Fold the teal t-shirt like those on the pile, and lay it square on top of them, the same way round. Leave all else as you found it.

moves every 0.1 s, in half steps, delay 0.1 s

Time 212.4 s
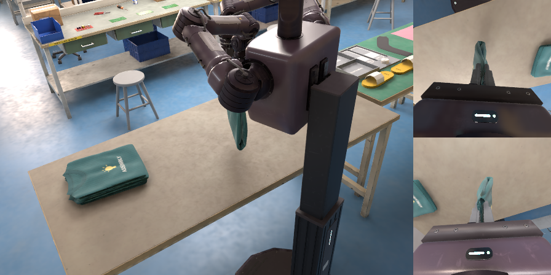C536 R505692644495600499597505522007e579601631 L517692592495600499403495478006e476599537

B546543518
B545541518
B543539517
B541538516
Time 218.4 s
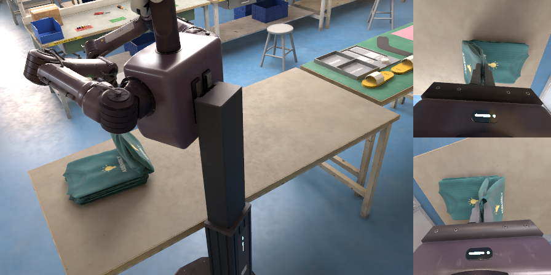C536 R369715612497600499592503540007e442614612 L392715564501600501409501460006e371609501

R485512489 L479512487
hold
hold
hold
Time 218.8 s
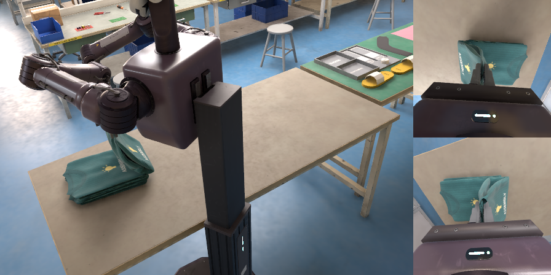C536 R366717610498600500592502540007e438617609 L387717562503600501409503460006e369611498

hold
hold
R503500499 L501500498
R503500499 L501500498
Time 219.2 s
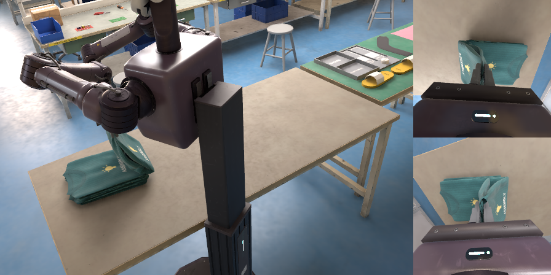C536 R367717611498600500592502540007e438616609 L388717562502600501409502460006e369611498

hold
hold
hold
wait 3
R496498492 L494498494
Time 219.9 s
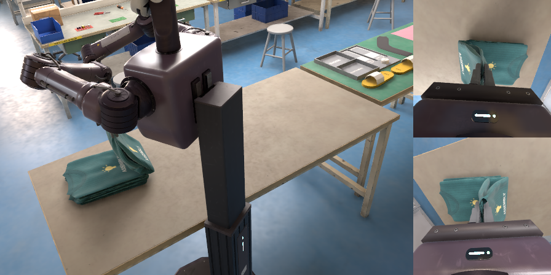C536 R367717611498600500592502540007e438617609 L388717562502600501409502460006e369611498

R489498488501500498500 L488498490501500498500
R483498486 L483498486
R481500488 L479500485503500499500e493496487
R481500488 L479502487503500499500
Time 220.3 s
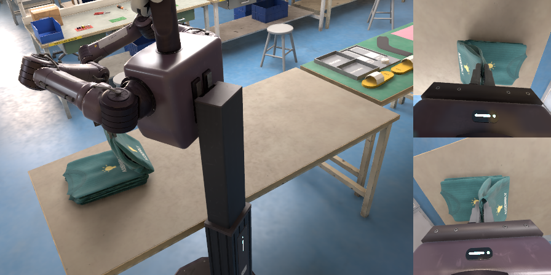C536 R363717609499600500592501540007e434618605 L385717561503600501409504460006e367611495

R483502488 L481504488501500498500
R484506491 L483506488501500498500
R484508491 L484506491501500498500
R485508489501500498500 L484508491501500498500
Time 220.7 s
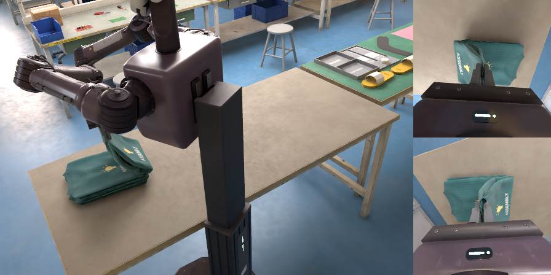C536 R359719607499600500592501540007e430620600 L380718558505600502408505460006e366611493

R488510490 L486510491
R494504492 L492506493
hold
hold
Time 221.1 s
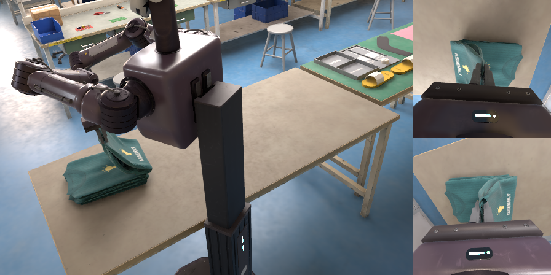C536 R356720606500600500592500540007e427623597 L377720557506600502408506460006e365612492

R506498500
hold
hold
R505500497
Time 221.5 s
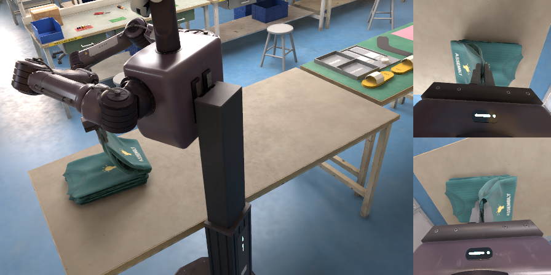C536 R356720606499600500592500540007e427623597 L378720557505600502408506460006e365612492

R506500495
hold
hold
hold
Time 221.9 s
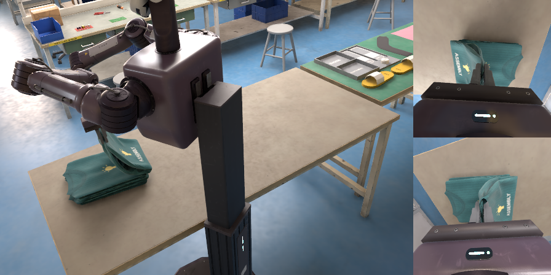C536 R356721606500600500592500540007e427623597 L378720557505600502408506460006e365612492

hold
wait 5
R500498494 L497498495501500498500
R494498492 L492500491
R490500491 L486500490
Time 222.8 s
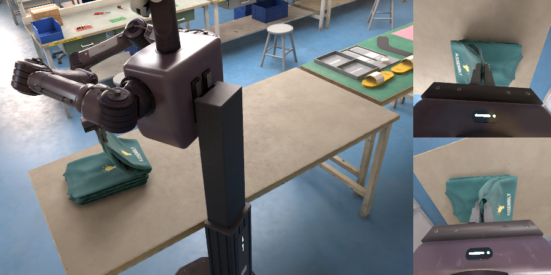C536 R356720605500600500592500540007e427623596 L377720557506600502409507460006e365612491

R488500490 L485500489503500499500
R488500490 L485500489
R490500491 L488502490501500498500
R494500492503498499500 L490500493
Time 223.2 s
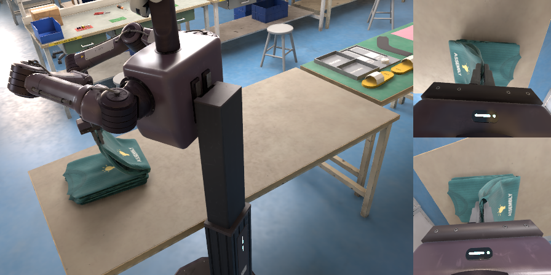C536 R352721604500600500592500540007e424625592 L373721555507600503409508460006e364613488

R495500494 L493500496
R499498496500500500500 L497500497
hold
R509498499
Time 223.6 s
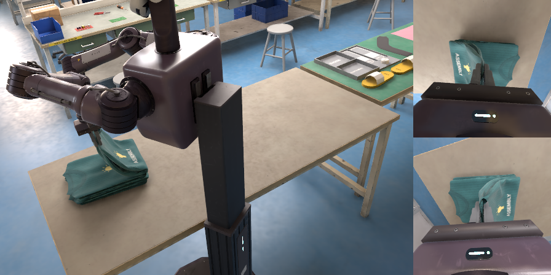C536 R350721603500600501592500540007e422627587 L372721554508600503409508460006e363613487

hold
hold
hold
R509496499
hold
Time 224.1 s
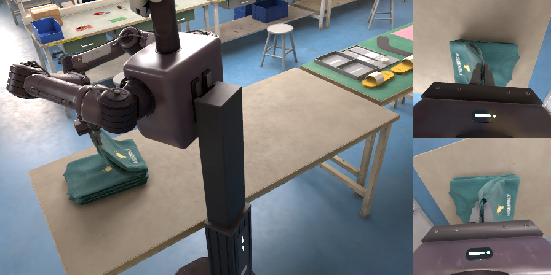C536 R350721603500600500592500540007e422627587 L372721554508600503409508460006e363613487

hold
R509498497
hold
hold
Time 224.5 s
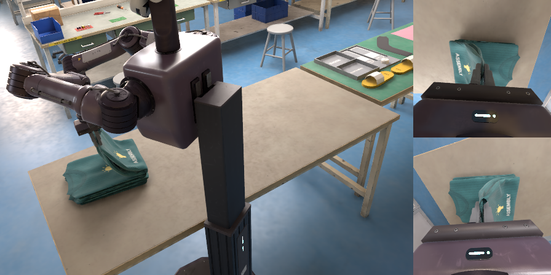C536 R350721603500600500592500540007e422627588 L372721554508600503409508460006e363613487

hold
R505498497 L501498498
R501498496 L495498496
R496498492 L490498493
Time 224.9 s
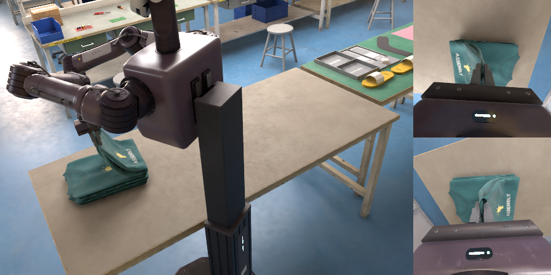C536 R350721603500600500592500540007e422627588 L371721554508600503409508460006e363613487

R492498491499500502500 L488498492501500498500
R495500490499500504500 L490500493501500496500
R498506493499500504500e496520486 L494506494
R501510496499500504500e496528484 L497512495
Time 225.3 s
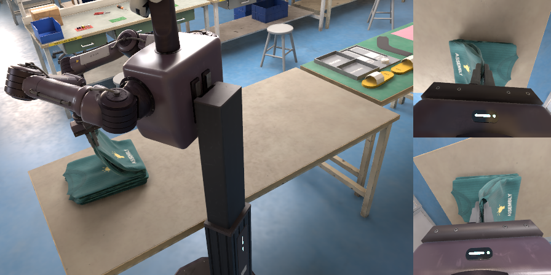C536 R347721602499600500592501540007e421629585 L368721553509599504409510460006e362613486

R503514497e493528481 L497516497501498498500
R505518497499500502500 L497518497
R502520494499500504500 L497520495503500499500e500512506
R504520495499500504500 L497520495
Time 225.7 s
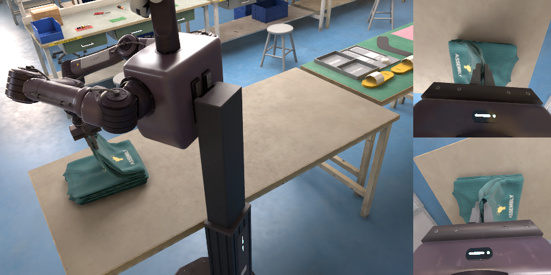C536 R346725601497600499592503540007e420633583 L367725553510599504409511460006e362616485

R506512495499498504500 L501512498
hold
L502498501500500500500
hold
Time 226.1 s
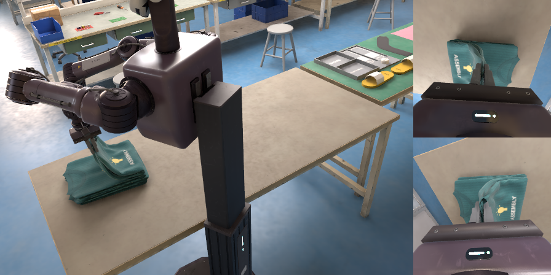C536 R345728601495600498591505540007e421634583 L367728552511599505409512460006e362617486

hold
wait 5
R511498499 L504498499
R512498502 L506498502 B501501501
R515496505500502500500 L509498505 B501503501
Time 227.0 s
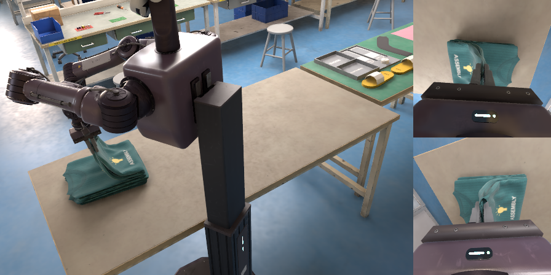C536 R346728601495600498591505540007e421634583 L367728552511599505409512460006e362617486

R519496506 L511498505 B502504502
R523498507 L515498507500502500500 B503505502
R524498510 L518498510 B503506503
R527498515500502500500 L519498514 B504508504
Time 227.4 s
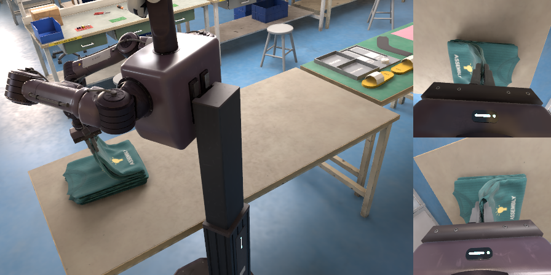C536 R346728601495600498591505540007e420632587 L367728553511599505409512461006e361617486

R531498516 L522498515 B504509504
R531498516 L524498516500502500500 B505510504
R532496518500502500500 L526500517 B505511505
R535496521 L528498519500502500500 B506511506
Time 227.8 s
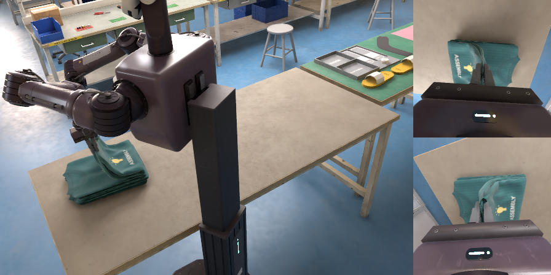C536 R346728601495600498591505540007e420630592 L367728553511599505409512460006e359618486

R539498523500502500500 L530498520501502498500 B506512506
R538498524500502500500 L533498523503504499500e516502530 B507513506
R538498524500502500500 L532498525 B507514507
R540498525501502498500 L532498525500502500500 B507514507
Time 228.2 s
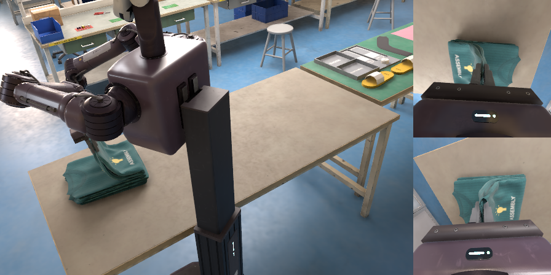C536 R346728601495600498591506540007e420627597 L367728553511599505409512461006e356619485

R540498525501502498500 L535498523500502500500 B507514507
R540498525500502500500 L537498524500504500500 B507514507
R542496528500504500500 L537498524 B507515507
R542496528 L537498524500502500500 B508515507
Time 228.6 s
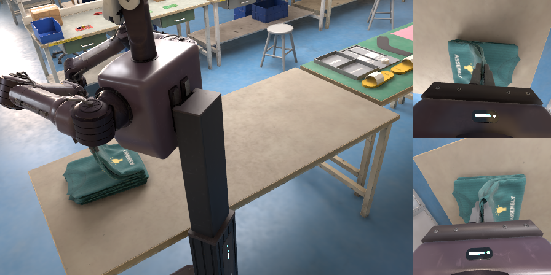C536 R347728601495600498591505540007e418626600 L367728553511599505409512461006e354620485

R540498525500502500500 L535498523 B508515507
R538498524500502500500 L530500524500502500500 B507514507
R538498524500502500500 L531498522502504501500 B507514507
R538498524500502500500 L535496521 B507514506
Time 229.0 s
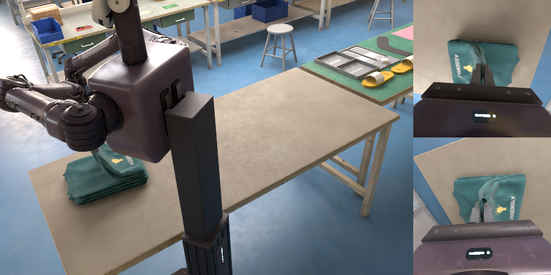C536 R346728601495600498591505540007e418624602 L367728553511599504409512460006e351621485

R537498524500502500500 L533498521500502500500e522502530 B506513506
R533498521500502500500 L528500519500502500500 B506512506
R531498520500502500500 L526498518 B506511506
R528498517 L526498517500502500500 B506511505
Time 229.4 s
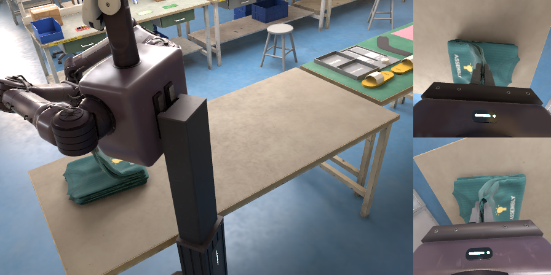C536 R347728601495600498591505540007e417623602 L367728553511599505409512460006e350622484

R524498516500502500500 L523498513500502500500 B505510504
R523498513 L519498512 B504508504
R522496511 L518498510500502500500 B503507504
R520496508 L519498508 B503506503
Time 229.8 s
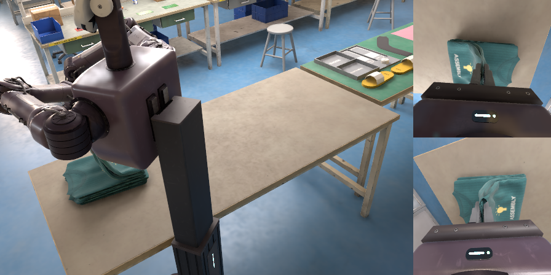C536 R346728601495600498591505540007e416623602 L367728553511599505409512460006e349623484

R517496507 L513498506 B503505502
R511498505500502500500 L507498504 B502504502
L504498501
R503498497 L503498499 B500501500
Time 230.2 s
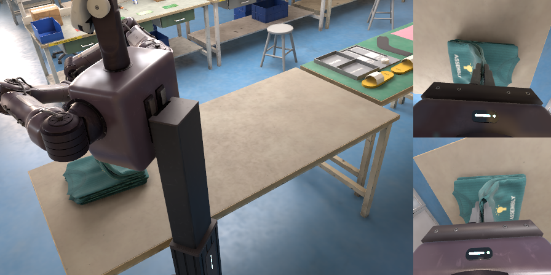C536 R346728601495600498592505540007e416623601 L367728553511599504409512460006e349623483

hold
L503498497
hold
hold
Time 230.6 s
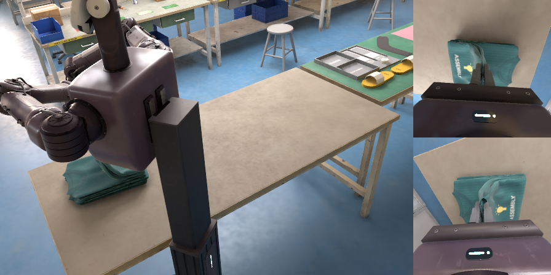C536 R347728601495600498592505540007e416623601 L367728553511599504409512460006e349624483

hold
hold
hold
R503496497 L503496497
Re496508499 Le502506501
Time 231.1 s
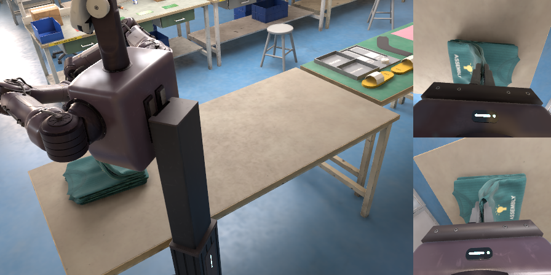C536 R346728601495600498592505540007e416623601 L367728553511599504409512460006e349624483

Re498512499 Le502508501
Re498516499 Le501512498
Re499516497 Le501514498
Re501518498 Le501516498
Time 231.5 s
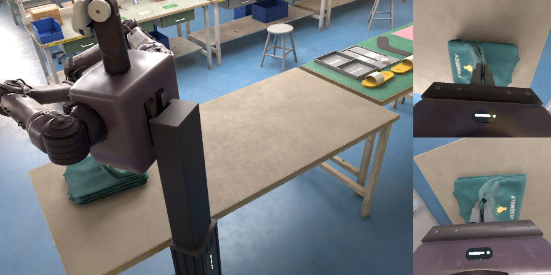C536 R347728601495600498592506540007e417624602 L367728553511599505409512460006e349625483

R501494496e501520498 Le501516498
Re501522498 Le501518498
Re501526498 Le501520496
Re501526498 Le501520496
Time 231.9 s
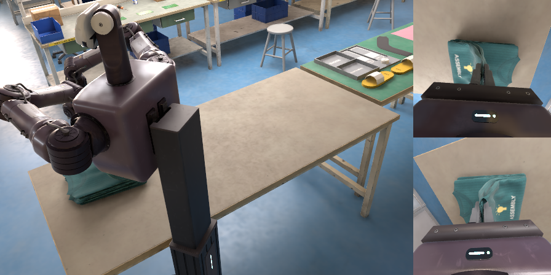C536 R347728601495600498592506540007e419628602 L367728553511599505409512460006e348628481

Re501526498 Le501520496
Re499524497 Le503520497
R503498497e499524496 Le503520497
Re499526496 Le505520497
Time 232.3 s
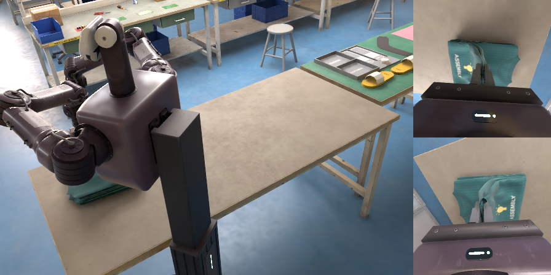C536 R346728601495600498592506540007e421634602 L367728553511599505409512460006e348632480

R503498499e499524496 Le505520497
Re497520497 Le504518499
Re495518496 Le504516501
R501500496e495516496 Le504512501
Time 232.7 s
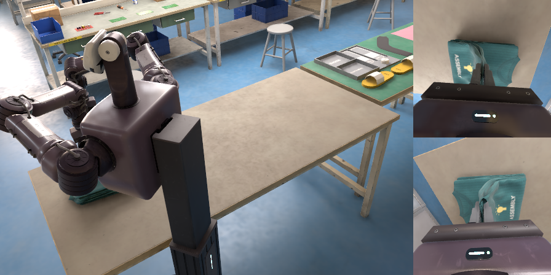C536 R347728601495600498592506540007e422638602 L367728553511599505409512460006e348635478

Re495512496 L501500496
L501500496
hold
hold
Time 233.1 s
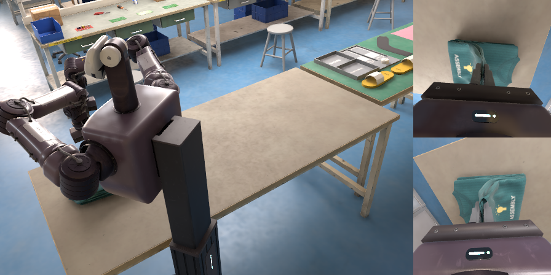C536 R347728601495600498592505540007e422640602 L367728553511599504409512460006e348637478

hold
hold
hold
R492506493503500499500 L495506494503500497500
R482514490503500497500 L486514490504500493500
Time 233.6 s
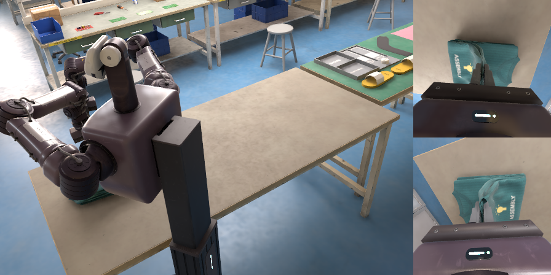C536 R346728601495600498592505540007e422640602 L367728553511599505409512460006e348637478

R477520487 L479522485504500493500
R475524486501500496500 L476528484504500493500
R475530486503500497500 L475532486502500492500
R475534486503498497500 L475534486502500494500
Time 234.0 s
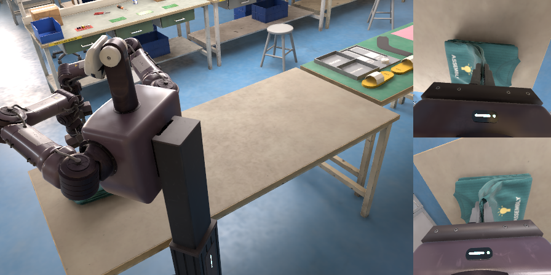C536 R340734599498600500592502540007e413643597 L361734550517598508410519461006e343642473

R475536486503498497500 L475536486504500495500
R476538484501500496500 L474538483504500493500
R474540483501500496500 L474540483504500493500
R474540483503500497500 L474542483504500493500
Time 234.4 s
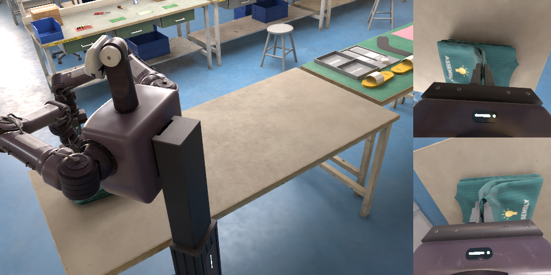C536 R335742596501600500592499540007e406647594 L356742548522597510411524461006e340646470

R475540486503500497500 L475540486504500493500
R477540487 L477540487502500492500
R479540487501500498500 L477540487502500494500
R481540488503500497500 L479540487504500495500
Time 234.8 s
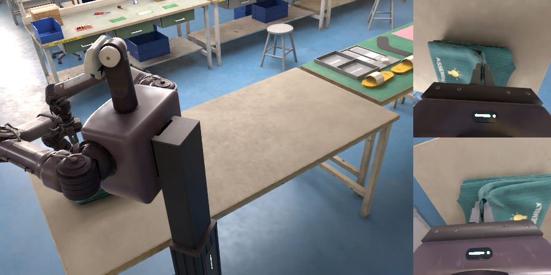C536 R329751594504600502592496540007e397653587 L350751545527596512412529462006e338653468

R483538488503500497500 L481538488504500493500e499524497
R485536487503500497500 L483536488504500493500
R486534490503498497500 L484534491504500493500
R488530492501498496500 L486532491504500493500
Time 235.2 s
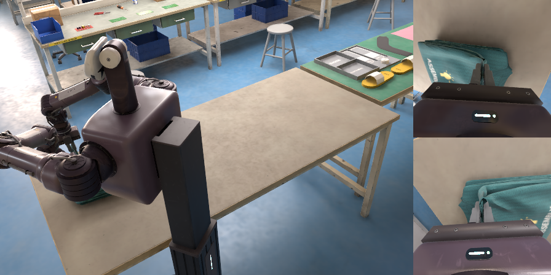C536 R324761592507600503591492540007e388662576 L346761543532593515414535463006e337660466

R492528493501500496500 L490528491502498494500
R496522492503500497500 L492522493502498494500
R500516494503500497500 L495518494504500493500
R502510494503500497500 L497512495504500495500
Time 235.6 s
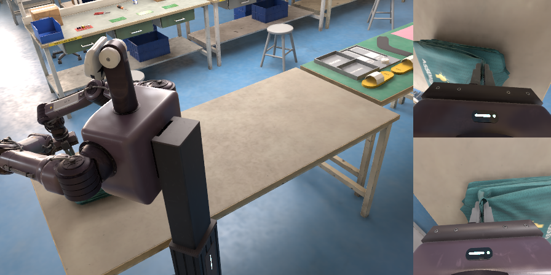C536 R322766591510599504591490540007e384668568 L343766542536592516416540463006e337664466

L499506496501500496500
hold
R509500497
L503500499
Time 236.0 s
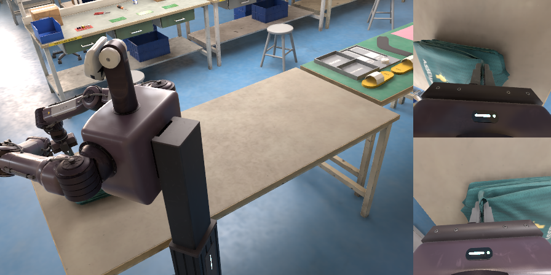C536 R321767591511599505591488540007e382672562 L343767542539591517417542464006e337666465

R508498496
hold
L501500496
L501500496
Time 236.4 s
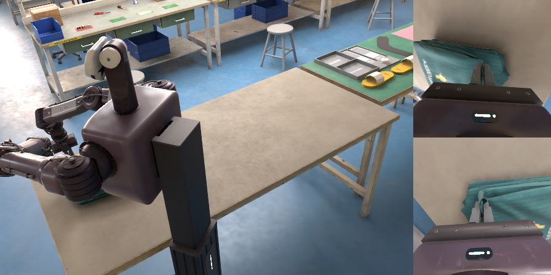C536 R321767591511599505591488540007e382673562 L343767542539591517417542464006e337666466

hold
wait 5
R508500496500500500526 L501502496500500500525
R508502496
R508502496 L501504498
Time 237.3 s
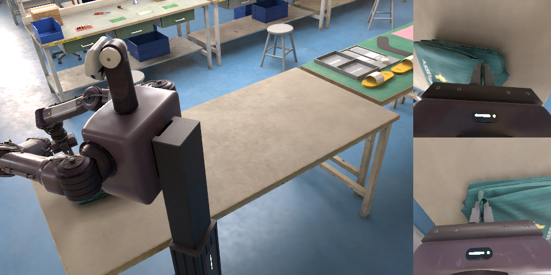C536 R321768591511599505591488540014e382673561 L343768542539591517417542464006e337666465

R508502496 L501504498
R506500495 L501502496
R506498495499500502500 L501500496499500502500
R504498493499500504500 L497500495498500506500
